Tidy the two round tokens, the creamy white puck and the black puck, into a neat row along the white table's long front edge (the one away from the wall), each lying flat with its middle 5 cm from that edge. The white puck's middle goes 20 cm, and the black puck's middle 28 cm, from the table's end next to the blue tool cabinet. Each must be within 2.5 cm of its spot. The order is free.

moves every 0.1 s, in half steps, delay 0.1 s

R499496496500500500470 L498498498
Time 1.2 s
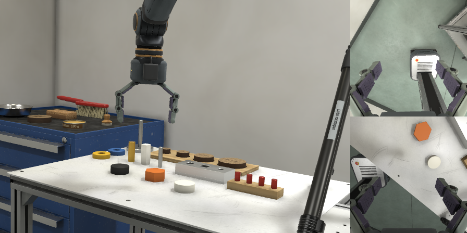C508 R484541523500600500598500518106e497446452 L298541534500600500598500517106e312495454

R505496497500498500500
R510496497500496500500
R521500497500492500500
R531502498500490500500
R538506500502486500500
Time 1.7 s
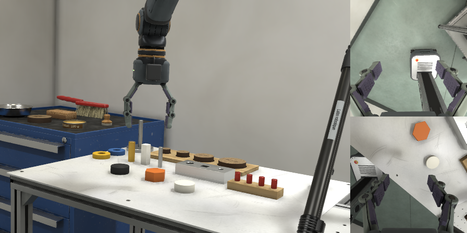C508 R487541523500600500598500520076e497446452 L298541534500600500598500517106e312495455

R548510503502484498500
R552516504502480498500
R556522504500478498500
R558530504500478498500
R556540504500476500500
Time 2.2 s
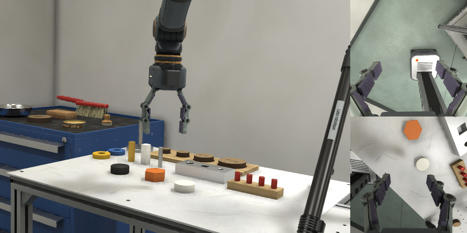C508 R497544524500600500595500532076e495451450 L298541534500600500598500517106e312495455

R550548503500476500500
R542554502500476498500
R532556501500478498500
R524556499500478498500
R516552500502480498500
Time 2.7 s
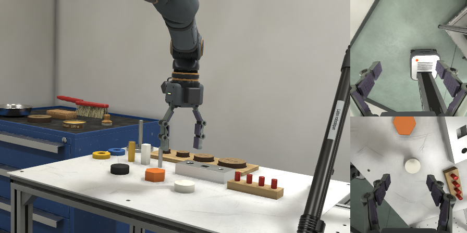C508 R506554525499600500588501547076e489466451 L298541534500600500598500517106e312495455

R508548499502482498500
R502540498502484498500
R500530498500488498500
R500518498500492498500
hold
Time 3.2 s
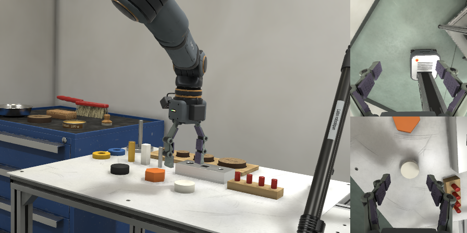C508 R508563526499600500583501557076e483474455 L298541534500600500598500517106e312495455

hold
hold
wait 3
R499496496
R497494495
R499494496
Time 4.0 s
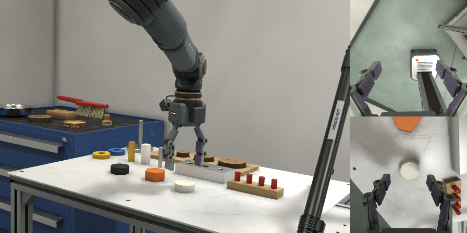C508 R508564526500600500582500557076e482475455 L298541534500600500598500517106e312495455

hold
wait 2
R498502498
R500508498
R500518500
R502526502
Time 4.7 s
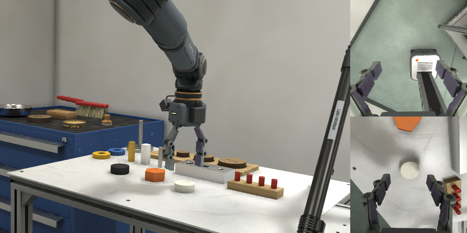C508 R508564526500600500582500558076e482475455 L298541534500600500598500517106e312495455

R502534502
R502536502
R500538502
R498534500
R498528500
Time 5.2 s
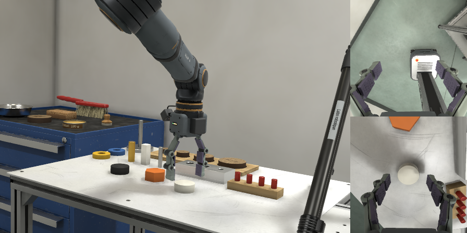C508 R509571526499600500582501557076e477479460 L298541534500600500598500517106e312495455

R498522500
hold
R498506498
hold
hold
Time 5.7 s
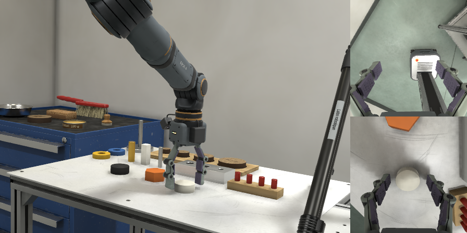C508 R509576527500600500582500557076e473480464 L298541534500600500598500517106e312495454

hold
R498496498500500498461
hold
hold
hold
hold
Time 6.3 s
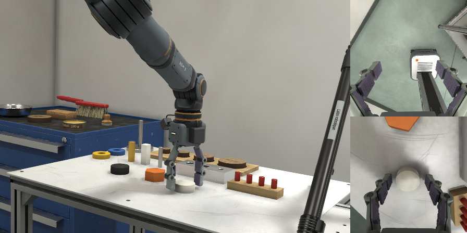C508 R509576527500600500582500558065e473480464 L298541534500600500598500517106e312495455

hold
hold
hold
R499490496
R497482495
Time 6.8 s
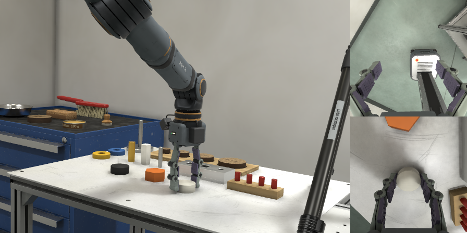C508 R509576527500600500582500557049e473480464 L298541534500600500598500517106e312495455

R494472497
R488464498
R482460497
R474456498
R464458499
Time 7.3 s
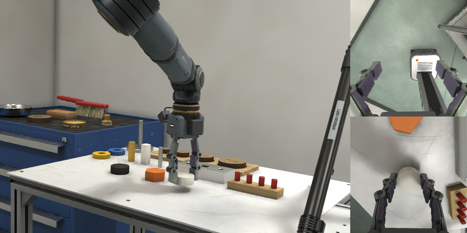C508 R507571527501600500582499557049e477479459 L298541534500600500598500517106e312495455

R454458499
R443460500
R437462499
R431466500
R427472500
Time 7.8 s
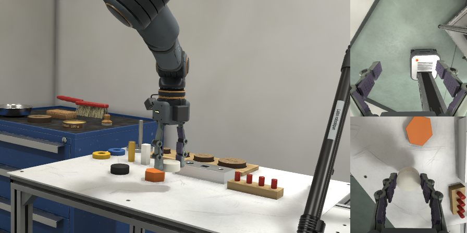C508 R498563527501600500582499557049e481477453 L298541534500600500598500517106e312495455

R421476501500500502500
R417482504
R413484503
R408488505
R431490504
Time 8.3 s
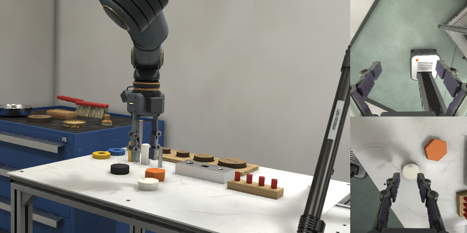C508 R482560528501600500582499557037e480478450 L298541534500600500598500517106e312495455

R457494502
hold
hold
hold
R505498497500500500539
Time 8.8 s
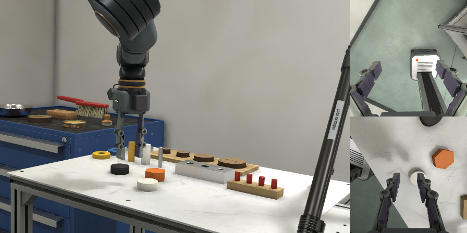C508 R475559529500600500582500557037e477481450 L298541534500600500598500517106e312495455

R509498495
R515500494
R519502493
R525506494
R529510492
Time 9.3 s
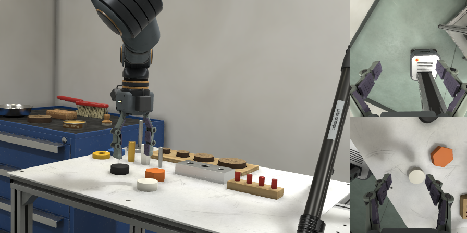C508 R478559529500600500582500557076e478481450 L298541534500600500598500517106e312495455

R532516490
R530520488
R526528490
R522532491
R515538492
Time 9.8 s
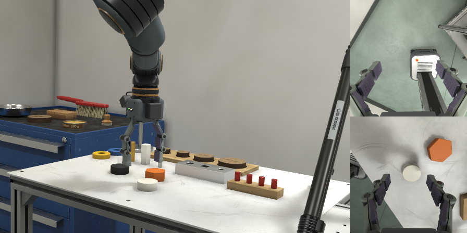C508 R484564527500600500582500557076e479480450 L298541534500600500598500517106e312495455

R511540495
R507540497
R504536499
R500532498
R500528498
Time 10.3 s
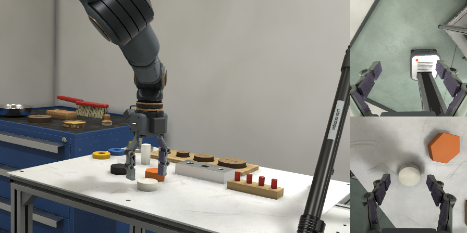C508 R486572527500600500582500557076e475484452 L298541534500600500598500517106e312495455

R499522496500500500500
R501518496
hold
hold
hold
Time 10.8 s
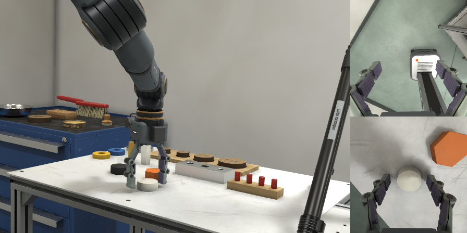C508 R486576527500600500582500557076e472486454 L298541534500600500598500517106e312495455

hold
R499498496500500500460
R499498496500500500460
R498498498500500500460
R498496498500500500462
hold
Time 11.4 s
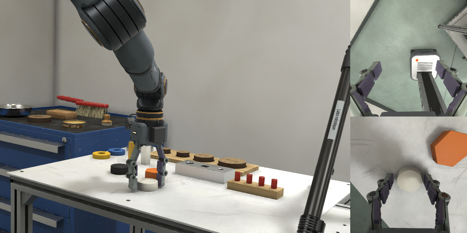C508 R486577526500600500582500557059e471486454 L298541534500600500598500517106e312495455

hold
hold
hold
R498494498
R496490499
R492486501
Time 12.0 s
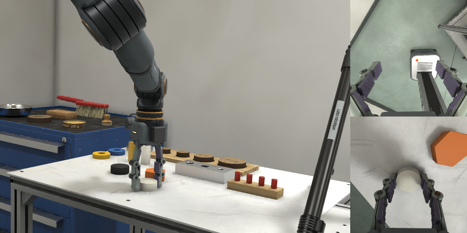C508 R486576526500600500582500557049e472486454 L298541534500600500598500517106e312495455

R486482500
R482482499
R476482499
R471484502
R467486501
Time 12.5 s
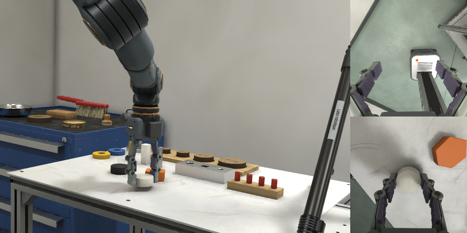C508 R483574527500600500582500557049e472485452 L298541534500600500598500517106e312495455

R464488501
R460488500
R458488500
R453488501
R451490503
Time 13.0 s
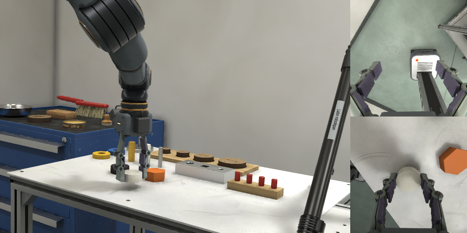C508 R476572527500600500582500557049e471487451 L298541534500600500598500517106e312495455

R449492505
R449492505
R447492504
R447494504
R445498504
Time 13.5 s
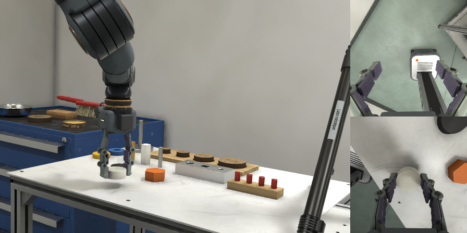C508 R466570529500600500582500558049e467490451 L298541534500600500598500517106e312495455

R445500504
R445502504
R447504504
R449504503
R451506503
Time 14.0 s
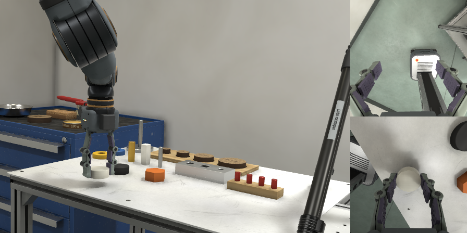C508 R456571530500600500582500558049e460494451 L298541534500600500598500517106e312495455

R453506501
R457508502
R462508500502500500500
R465510501
R469512502
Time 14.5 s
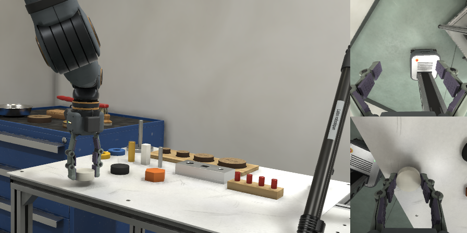C508 R447573531500600500582500557049e453497452 L298541534500600500598500517106e312495455

R473514502
R480514501
R486514500
R492510499
R498506498
